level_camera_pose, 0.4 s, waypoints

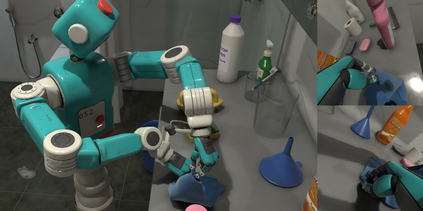R 80 644 592, 23 94 26, 85 -7 -52, 0, tips 10 24 80, 11 39 81, 4 29 48, -6 26 43, -14 26 38. L 84 530 484, -32 95 -3, -63 -19 75, 0, tips 8 -26 81, 11 -36 82, 4 -30 42, -6 -28 37, -14 -28 34. Camera 654, 0 58 82, 100 -1 0
R520661398523594526585493448000t500500500i500500500m500500500r500500500l500500500 L521632371468595497437481575000t500500500i500500500m500500500r500500500l500500500

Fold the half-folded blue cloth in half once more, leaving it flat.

R521661397t501510497i501491497m500500498r500500497l501500497 L521632371468595496436482575000t504487495i501510496l500501500
